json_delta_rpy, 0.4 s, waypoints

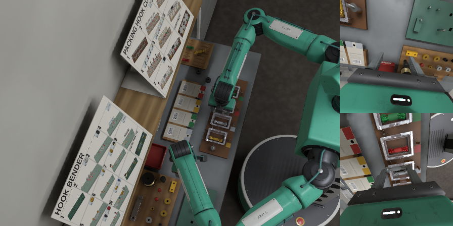R 477 -43 65, 0 -3 -100, -100 -1 0, 61. L 561 282 118, 0 0 -100, -1 100 0, 74. Base. Camera 387 742 1755, 17 -38 -91, -95 -31 -4

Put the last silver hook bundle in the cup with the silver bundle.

{"right": {"position": {"x": -14.9, "y": 17.8, "z": -13.0}, "rotation": {"roll": 1.9, "pitch": -0.1, "yaw": -0.1}, "grip": 0.53}, "left": {"position": {"x": 0.0, "y": -0.1, "z": 0.0}}, "base": {"forward": 0.0, "left": -0.1, "turn_left": 0.0}}
